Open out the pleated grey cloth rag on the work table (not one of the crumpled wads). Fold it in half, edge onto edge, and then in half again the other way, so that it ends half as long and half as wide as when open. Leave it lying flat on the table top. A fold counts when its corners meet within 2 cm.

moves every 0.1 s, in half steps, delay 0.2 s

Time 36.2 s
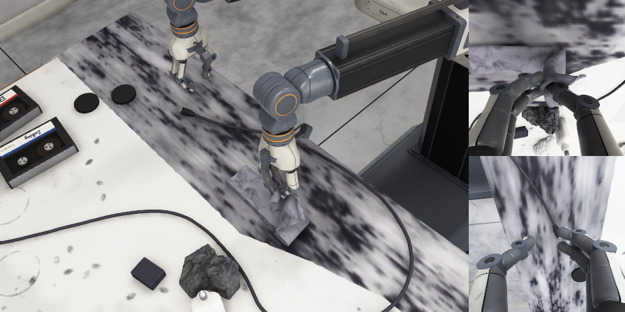C551 R449726496500600500422500438030t500476646i512523646m488523647e471669508 L492734420500599484561487422000t500506646i512489647m488490647e515675441

L442550581488500501500
L455560563488500501500
L465560547487500499500
L480550531489500498500
L488538521492500500500
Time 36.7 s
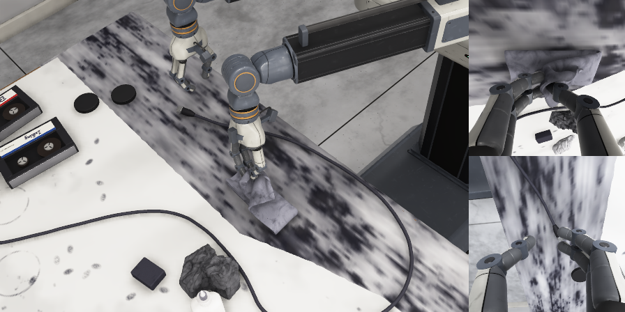C551 R449726496500600500422500438030t500476646i512523646m488523647e471669508 L478747438501596473561478424000t500506646i512489647m488490647e502687461

L496518509
L501504504
hold
hold
hold
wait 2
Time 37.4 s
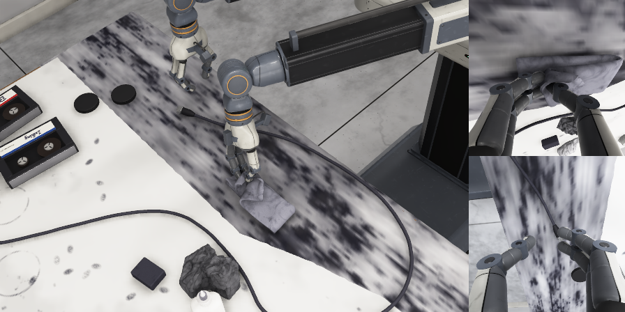C551 R449726496500600500422500438030t500476646i512523646m488523647e471669508 L476753441501595469561475425000t500506646i512489647m488490647e500692465

hold
L504498499
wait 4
L501494504t500494497i500504498m500505498
L499494506t500502499i500498499m500498499
L497494507t500514500i500489500m500489500
L495494507t500519500i500486500m500485500
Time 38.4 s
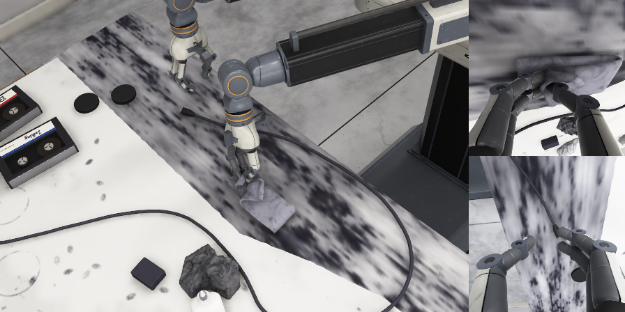C551 R449726496500600500422500438030t500476646i512523646m488523647e471669508 L476753441501595469561475425000t500506646i512490647m488490647e500692466

L496492509t500518500i500487501m500486500
L496488509t500510499i500493500m500492500
L497478507m500497500
L499466504t500501500
L506452499506500501500
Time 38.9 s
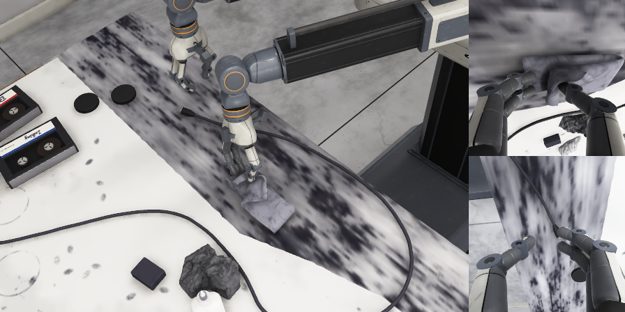C551 R449726496500600500422500438030t500476646i512523646m488523647e471669508 L474751443501595469561475425034t500526645i512476647m488475647e498690467

L513442487513500501500
L532446462516500500500
L550458442518500500500
L562478429518500500500
L563492426516500500500
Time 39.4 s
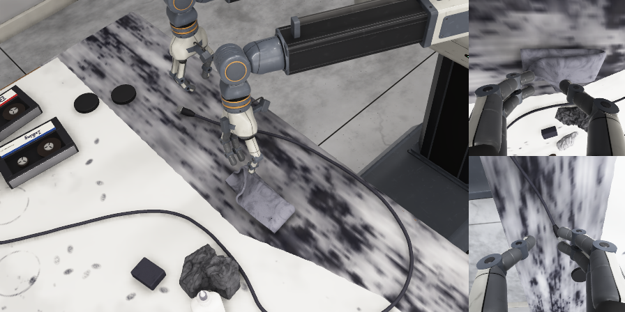C551 R449726496500600500422500438030t500476646i512523646m488523647e471669508 L478740438501597478561482423034t500526646i512475646m488475647e504679456

L557502434516500500500
L549506444516500500500
L539508456518500500500
L529506467516500500500
L516502482511500502500
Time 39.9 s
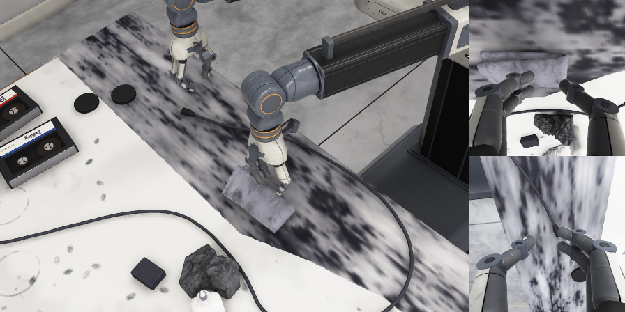C551 R449726496500600500422500438030t500476646i512523646m488523647e471669508 L492739422500600493561494421034t500526646i512475646m488475647e515679435

L507498494
hold
hold
R507500478496476501500
R514502454493450504500
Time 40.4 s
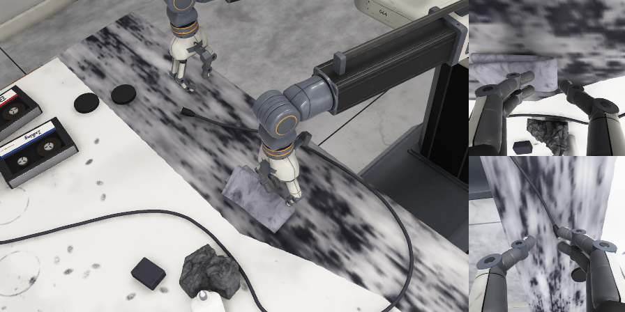C551 R449726496500600500422500438030t500476646i512523646m488523647e471669508 L495740419500600500561500421034t500527646i512475646m488475647e517679431

R523506429489438507500
R528508414489438507500
R530510405489440505500
R529512403491440504500
R528516404491438504500
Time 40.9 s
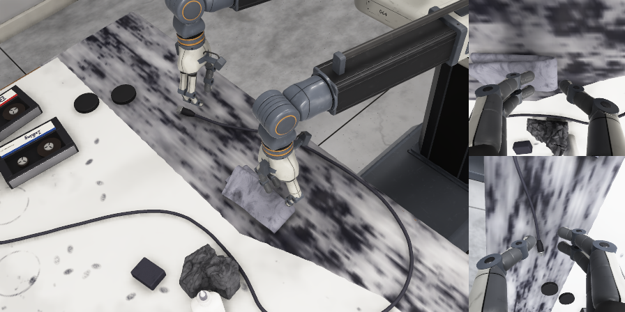C551 R453728480498600492457492410030t500476646i512523646m488523647e476671496 L495740419500600500561500421034t500527646i512475646m488475647e517679431

R528518406489438505500
R528522406489440505500
R528526408489440505500
R527534410489440505500
R524540415489438505500
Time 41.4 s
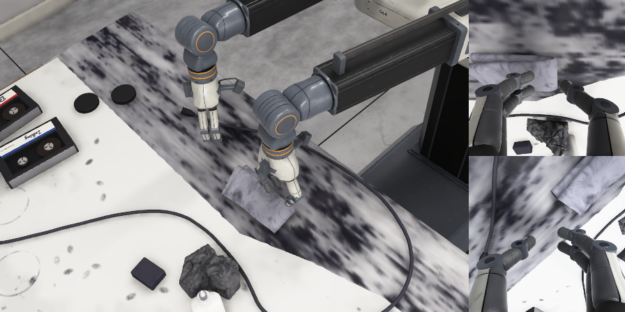C551 R460733455501599484510484402030t500476646i512523646m488523647e480676479 L495740419500600500561500421034t500527646i512475646m488475647e517679431

R519546430489438505500
R515546449489442507500
R510544471491456504500
R507536486495470503500
R503522495496486501500
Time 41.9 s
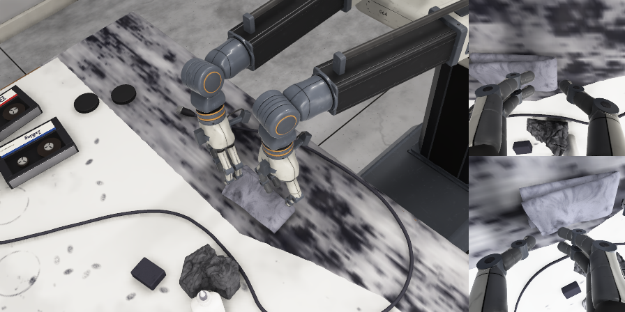C551 R465745436507597477559478423030t500476646i512523646m488523647e479687467 L495740419500600500561500421034t500527646i512475646m488475647e517679431

R502506500498496500500
hold
hold
hold
hold
R500496502
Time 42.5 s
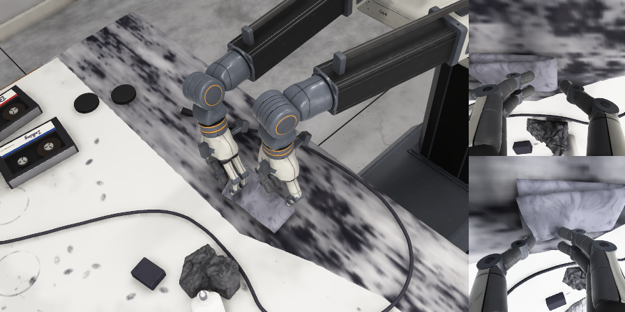C551 R465749435509597476566476429030t500476646i512523646m488523647e479690467 L495740419500600500561500421034t500527646i512475646m488475647e517679431

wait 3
R496508501498500502500
R492518502
R494522501498500502500
R500518500
R502514500
R502508502
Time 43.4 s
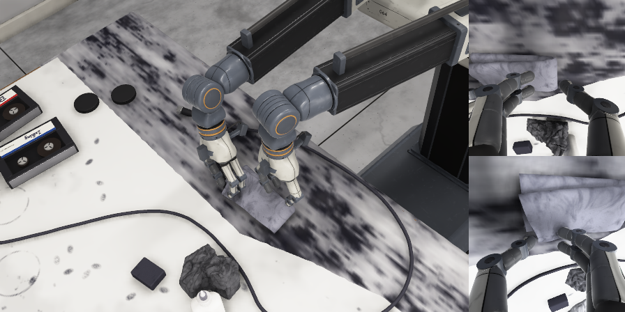C551 R464753435508597475567477429030t500476646i512523646m488523647e478694467 L495740419500600500561500421034t500527646i512475646m488475647e517679431

hold
R502500502
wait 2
Rt500505500i500495500m500495500
hold
Rt500505500m500495500
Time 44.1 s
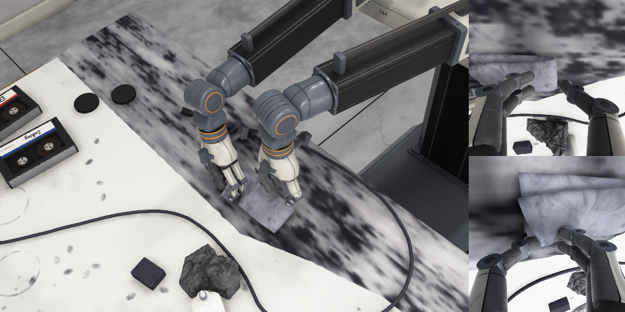C551 R464755435507597475567477429029t500477645i512523647m488522647e478695467 L495740419500600500561500421034t500527646i512475646m488475647e517679431

Rt500505500i500495500m500495500
Rt500505500i500495500m500495500
Rt500505500i500495500m500495500
Rt500505500i500494500m500495500
Rt500505500i500494500m500495500
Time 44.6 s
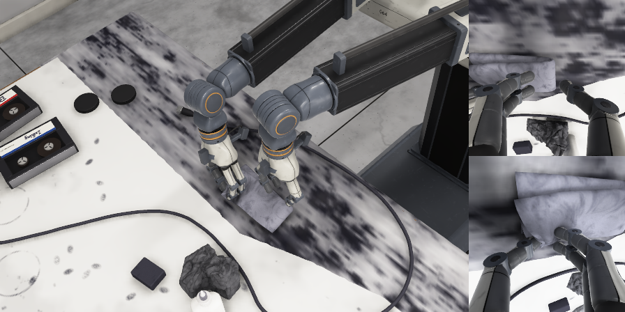C551 R464755435508597475567477429014t500485645i512517647m488515647e478695467 L495740419500600500561500421034t500527646i512475646m488475647e517679431

Rt500505500i500494499m500495500
Rt500505500i500493499m500495500
Rt500505500i500493499m500495500
Rt500505500m500495500
Rt500506500i500494500m500494500
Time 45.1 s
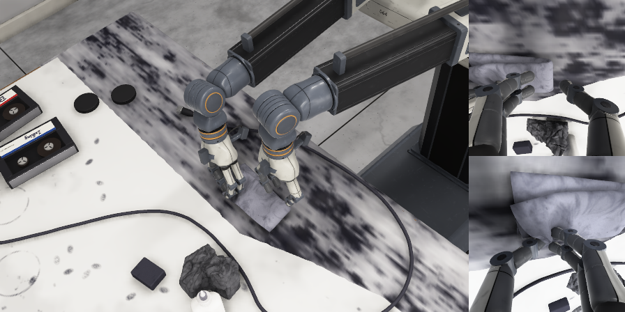C551 R464755435508597475567477429002t500491646i512512647m488509647e478695467 L495740419500600500561500421034t500527646i512475646m488475647e517679431

Rt500507499i500498499m500493499
Rt500503499i500497499m500494499
Rt500508497i500493498m500493497
Rt500511495i500490497m500490496
Rt500513494i500489496m500489495
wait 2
R500490502506504501500
R501478506511510502500
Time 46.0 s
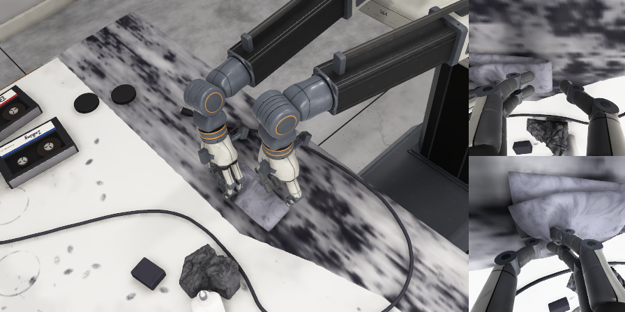C551 R464755435508597475567476429000t500493647i512510647m488507648e478695467 L495740419500600500561500421034t500527646i512475646m488475647e517679431

R507468511513512501500
R513464520515512501500
R515474523515510501500
R516486525515510501500
R515498519515512501500
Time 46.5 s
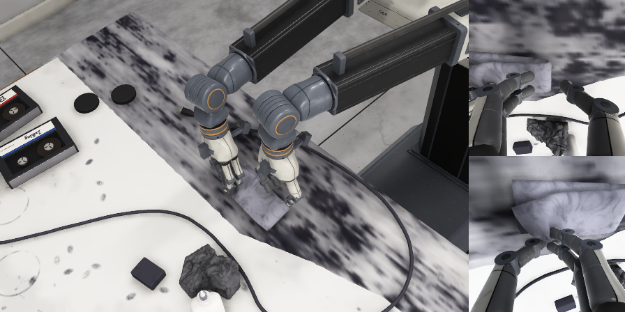C551 R465749438505599484560484422000t500493647i512510647m488507648e481689465 L495740419500600500561500421034t500527646i512475646m488475647e517679431

R511502514513512501500
R508504506509506502500
R505500503504502501500
hold
hold
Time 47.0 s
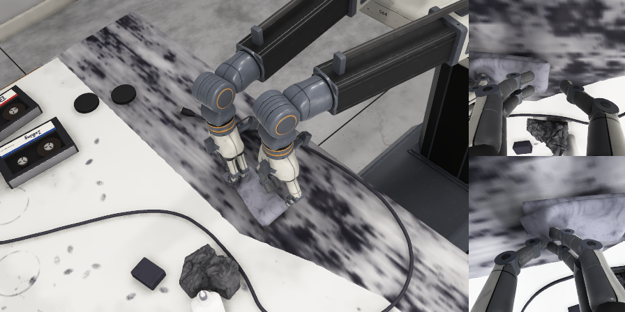C551 R468750442503600494554493416000t500493647i512510647m488507648e484689463 L495740419500600500561500421034t500527646i512475646m488475647e517679431

R496502501
R494508501
R495510503
R498506502
hold
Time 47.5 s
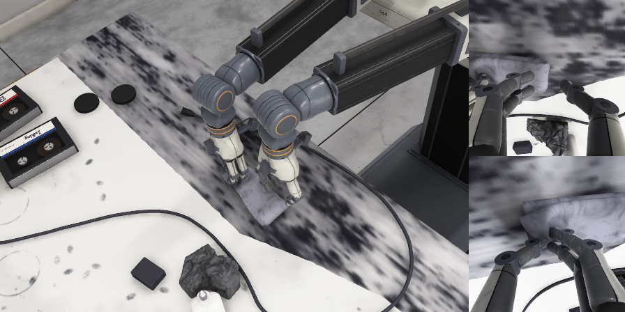C551 R467751442504600494554493416000t500493647i512510647m488507648e483690463 L495740419500600500561500421034t500527646i512475646m488475647e517679431

hold
hold
R501496504t500510495i500493497m500492496 L506482501
R499496506t500499498i500501499m500502498 L515468501
R498494509t500487498i500510499m500513498 L531458501
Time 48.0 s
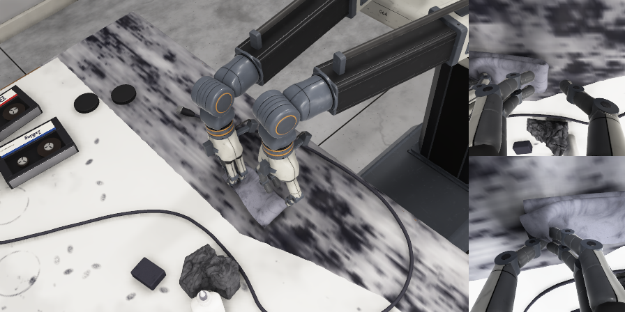C551 R467752442504600494554493416000t500493647i512510647m488507648e483690463 L495739419500600500561500421034t500527646i512475646m488475647e518678431

R498494509t500483499i500513500m500516499 L547456500
R496492509t500483500i500514500m500516500 L557458499
R496488509t500492500i500507500m500508500 L564464500
R496478509m500503500 L564468500
R498466509 L565472498
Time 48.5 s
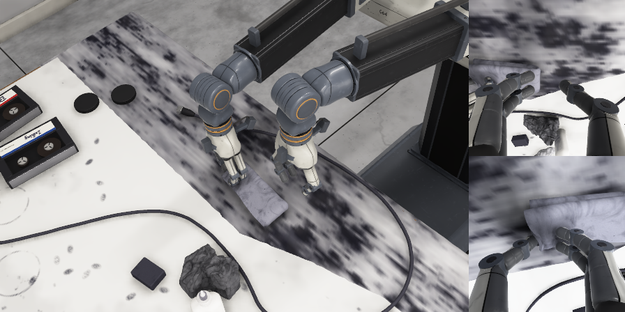C551 R466751444504600494554493416030t500476646i512523647m488523646e482689465 L507729418499600500561500421034t500526646i512475646m488475647e529670432

R499450513 L559478499
R501438522502500502500 L551482499
R504432544 L539486499
R508432564504500501500 L529488502
R511436577504500501500 L517492502
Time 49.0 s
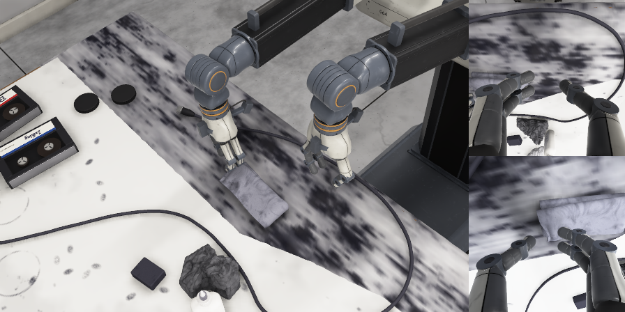C551 R465738449503600495554494416030t500476645i512523646m488523646e482679470 L521724418499600500561500421034t500526646i512475646m488475647e542666432

R515446583505500503500
R514460579
R513468569502500502500
R510476555504500501500
R509482541
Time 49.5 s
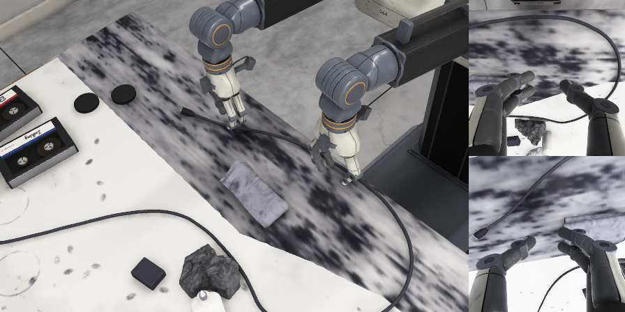C551 R468726469501600498554498416030t500476645i512523646m488523646e487669486 L522724418500600500561500421034t500526646i512475646m488475647e543666432

R505490523502500502500
hold
hold
hold
hold
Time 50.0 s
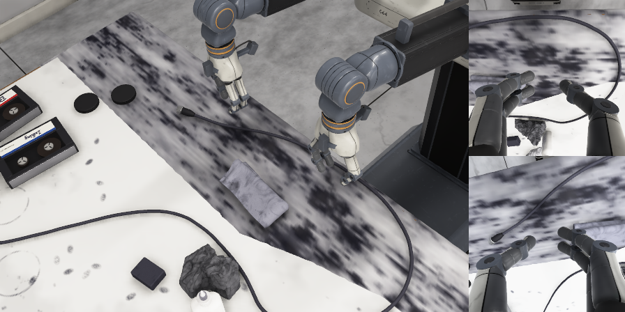C551 R469724475500600499554500416030t500476645i512523646m488523646e489667490 L522724418500600500561500421034t500526646i512475646m488475647e543666432

hold
R502500491500520500500t500491500i500509500m500509500
R503504479502542500500t500483500i500517500m500517500
R502508465502552500500t500476500i500524500m500524500
R502512456500552500500t500476500i500524500m500524500
R504514452498552500500m500517500
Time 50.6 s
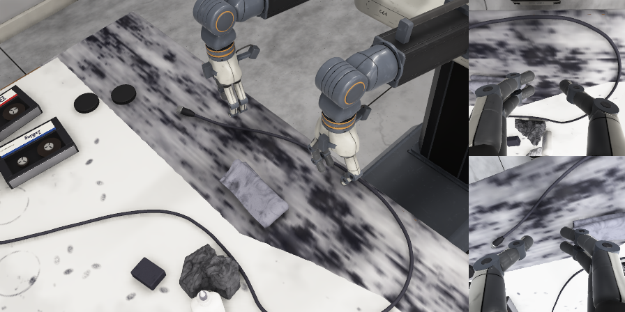C551 R469725472500600500537500407051t500465646i512533647m488533647e488668486 L522724418500600500561500421034t500526646i512475646m488475647e543666432

R504516454500552500500
R502518454500552500500
R502520454500552502500
R502522456500552502500
R505524458500550500500
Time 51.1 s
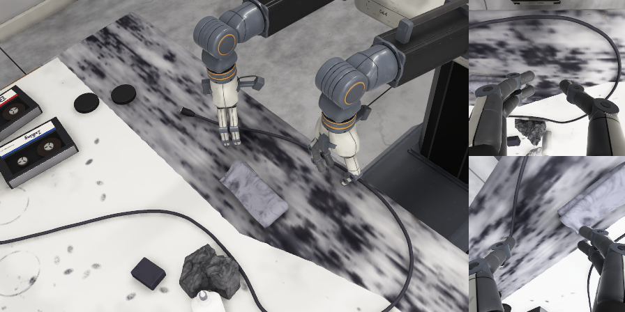C551 R469730459500600500491500400091t500445646i512553647m488553647e488672475 L522724418500600500561500421034t500526646i512475646m488475647e543666432

R503528460498550500500
R502532463498552500500
R503534467500552500500
R502538473500552500500
R502536481500552500500
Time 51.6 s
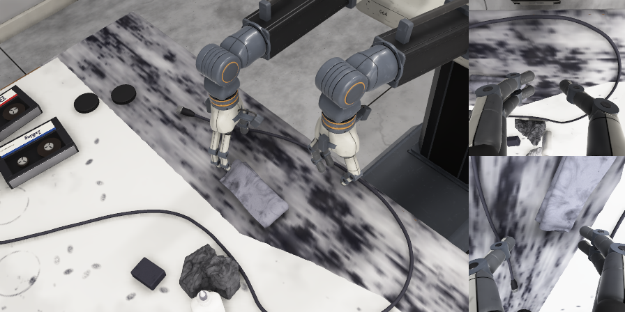C551 R469738448500600500447500415091t500445646i512553647m488553647e487679465 L522724418500600500561500421034t500526646i512475646m488475647e543666432

R504532489498548500500
R503526495498532502500
R502518500500516502500
R502508500
R502502500
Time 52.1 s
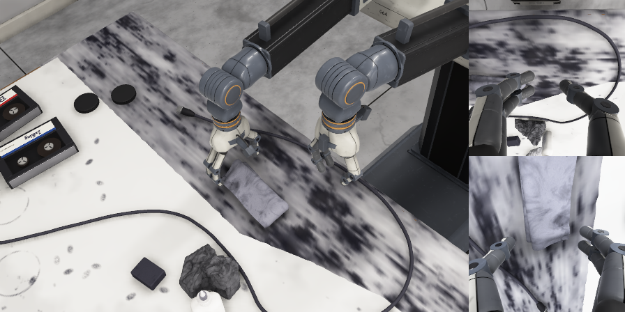C551 R470747444500600500419500441091t500445646i512553647m488553647e488686462 L522724418500600500561500421034t500526646i512475646m488475647e543665432

hold
hold
R500512502
R500526500
R500532500
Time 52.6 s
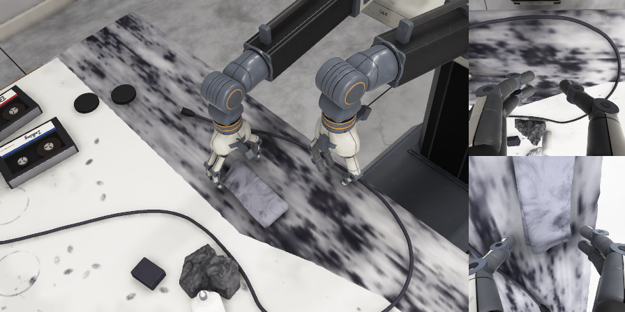C551 R470749444500600500419500442091t500445646i512553647m488553647e488688462 L522724418500600500561500421034t500527646i512475646m488475647e543665432

R500528502
R502522502
R502512502
R502504502
hold
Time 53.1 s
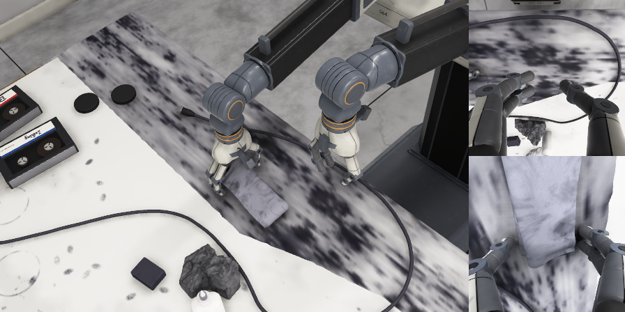C551 R470756444500600500419500442091t500445646i512553647m488553647e487694462 L522724418500600500561500421034t500526646i512475646m488475647e543666432

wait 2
Rt500511500i500492500m500492500
R503496503t500513500i500488500m500488500
R505496503
R505498503t500501500i500501500m500501500
R505498503t500502500i500499500m500499500
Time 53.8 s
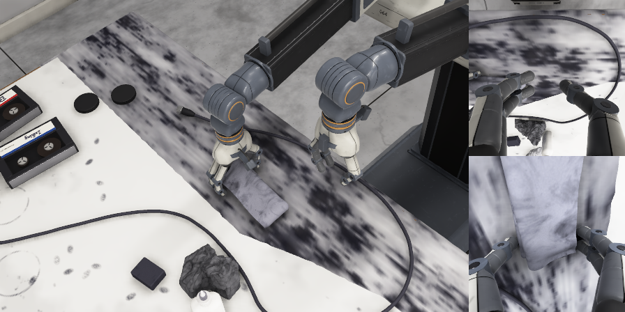C551 R470756444500600500419500442074t500455646i512546647m488546647e488694463 L522724418500600500561500421034t500526646i512475646m488475647e543665432

R505498505t500506500i500496500m500496500
R505496505
R505496503t500509499i500492500m500492500
Rt500508499i500493499m500493499
Rt500505499
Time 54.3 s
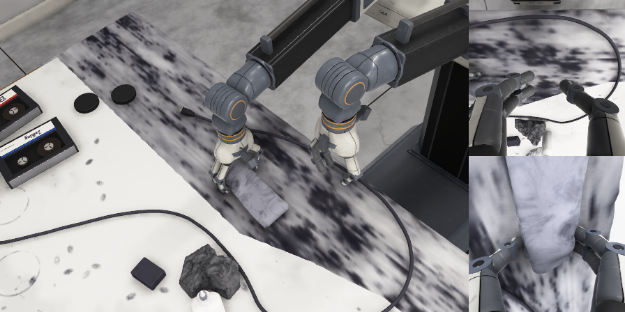C551 R471756445500600500419500442062t500461646i512541647m488541647e489694463 L522724418500600500561500421034t500526646i512475646m488475647e543666432

Rt500503500i500495500m500496500
Rm500497500
hold
Rm500498500
Ri500499500
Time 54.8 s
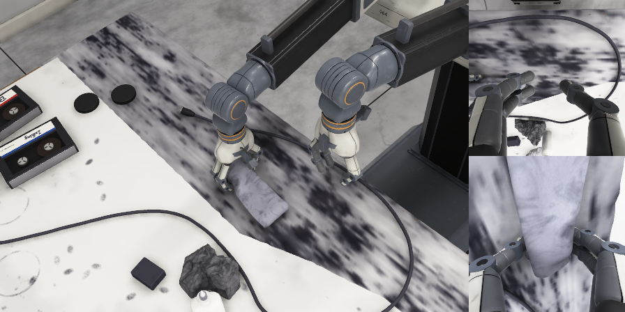C551 R471756445500600500419500442049t500467645i512533646m488534646e489694463 L522724418500600500561500421034t500526646i512475646m488475647e543666432

hold
R505498505t500495501i500504501m500504501
R508498506t500486501i500513501m500514501
R510496506t500480500i500519500m500519500
R507496505t500483499i500519499m500516499
R507498505t500490499m500510499
